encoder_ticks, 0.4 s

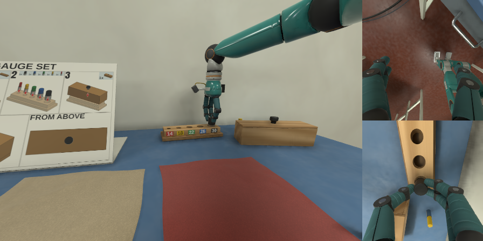R joints 81 91 -79 75 103 -77 36, 473 -553 929, 1 -2 -100, 82 -56 2, 18, tips 0 -23 145, 12 11 146, -12 12 146. L joints 15 97 -7 134 -89 81 -43, 301 364 916, 0 0 -100, 0 -100 0, 126, tips 0 75 145, 12 -74 147, -12 -74 147. Torso joints 464. Base. Head -46 14. Camera 172 -67 1062, 67 -70 -25, -72 -70 0
2964,3081,1153,2905,3215,1168,2463,18,0,-23,145,12,11,146,-12,12,146,2221,3154,1969,3567,1037,2975,1563,126,0,75,145,12,-74,147,-12,-74,147,464,0,0,2048,1526,2212

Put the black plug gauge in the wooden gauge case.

2962,3083,1153,2906,3215,1171,2462,24,0,-27,145,12,15,146,-12,16,147,2220,3154,1969,3567,1037,2975,1563,126,0,75,145,12,-74,147,-12,-74,147,464,0,0,2048,1526,2211
